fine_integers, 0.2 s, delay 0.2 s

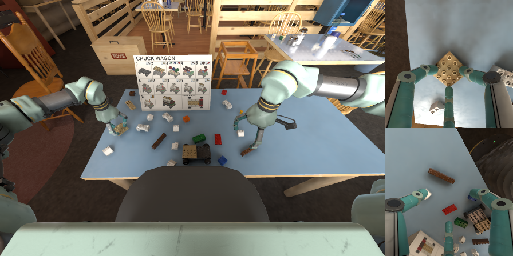R 400 -230 860, 0 0 -100, -41 91 0, 93, tips 0 -54 146, 47 27 146, -48 27 147. L 519 392 749, 0 0 -100, 65 -76 0, 49, tips 0 31 146, 29 -16 146, -29 -16 146. Base. Head 0 52. Camera 101 0 1280, 62 0 -79, 0 -100 0
39997,-23002,86046,-6652,30684,15,9291,0,-5442,14634,4697,2702,14649,-4752,2720,14650,51936,39152,74920,-29465,-10847,24,4934,0,3141,14640,2924,-1598,14639,-2904,-1625,14650,0,0,0,-8,9006

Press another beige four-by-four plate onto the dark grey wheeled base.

40001,-22994,86040,-6651,30684,23,9292,0,-5474,14707,4725,2724,14649,-4725,2695,14650,51393,37549,79526,-29764,-10011,34,3449,0,2965,14595,2492,-1424,14548,-2416,-1403,14535,-20,3,4,16,9001
